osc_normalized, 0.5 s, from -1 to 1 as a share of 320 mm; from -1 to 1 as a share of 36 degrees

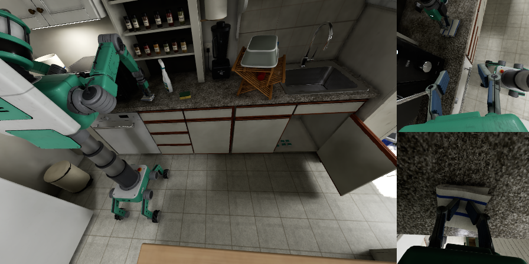R 583 -190 902, 0 0 -100, -14 -99 0, 16. L 376 48 1104, 32 -49 -81, -91 -41 -10, 60. Base. Camera -465 -813 1581, 65 14 -75, 8 -99 -12

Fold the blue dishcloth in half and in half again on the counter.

[-0.075, -0.019, 0.001, -0.007, 0.004, -0.529, 0.73, 0.000, 0.000, 0.000, 0.000, 0.000, 0.000, -0.04, 0.000, 0.000, 0.000]
